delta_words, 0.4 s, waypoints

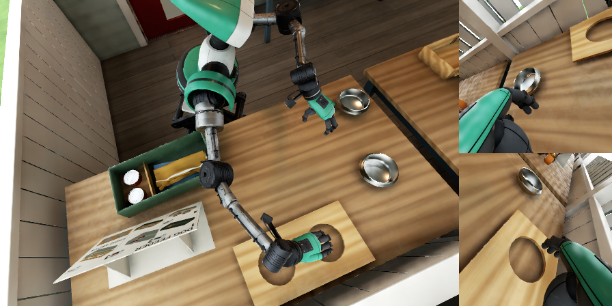R 160 824 39, 6 99 -12, 93 -1 37, 96, tips 15 -27 114, 21 124 112, 4 124 114, -13 123 111, -28 115 94. L 256 761 463, 1 100 1, -79 0 62, 77, tips 15 0 124, 24 -93 125, 6 -93 125, -10 -40 66, -21 -39 60. Base. Camera 1733, -9 90 43, 100 10 0

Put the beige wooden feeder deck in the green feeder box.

R right 6 down 27 near 8 tipnear 1t501510504i500488507m500490506r500492506l500495504 L right 0 open 1t500500500i500500500m500500500r500500500l500500499 B500500500
